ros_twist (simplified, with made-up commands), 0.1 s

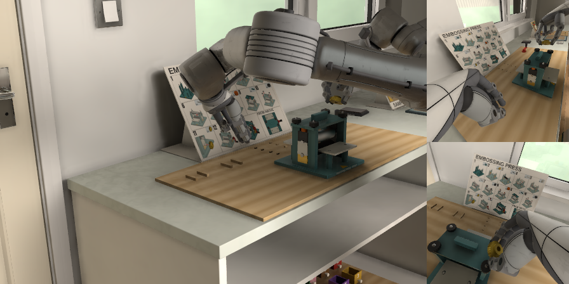R 552 -59 942, -7 35 -94, 99 -7 -10, 28, tips 15 28 134, 26 73 136, 7 72 135, -11 46 62. L 571 300 912, -28 -35 -89, -79 62 0, 2, tips 17 -42 133, 26 -60 135, 7 -62 135, -11 -43 71. Base. Camera -282 1229 1281, 69 -67 -29, -70 -71 -3

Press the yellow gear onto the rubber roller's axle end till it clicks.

right_twist: {linear: {x: -0.009, y: -0.079, z: -0.037}, angular: {x: 0.72, y: 0.07, z: -0.08}}
right_gripper: {position: 0.014}
right_thumb: {thumb_x: 0.000, thumb_y: 0.000, thumb_z: 0.000}
right_index: {index_x: 0.000, index_y: 0.000, index_z: 0.000}
right_middle: {middle_x: 0.000, middle_y: 0.000, middle_z: 0.000}
right_ring: {ring_x: 0.000, ring_y: 0.000, ring_z: 0.000}
left_twist: {linear: {x: -0.011, y: -0.122, z: -0.047}, angular: {x: -0.42, y: 0.30, z: 0.46}}
left_gripper: {position: 0.004}
left_thumb: {thumb_x: -0.002, thumb_y: 0.048, thumb_z: 0.019}
left_index: {index_x: 0.005, index_y: -0.032, index_z: 0.018}
left_middle: {middle_x: 0.000, middle_y: -0.016, middle_z: 0.017}
left_ring: {ring_x: 0.000, ring_y: -0.001, ring_z: 0.024}
cmd_vel: {linear: {x: 0.000, y: 0.000}, angular: {z: 0.00}}
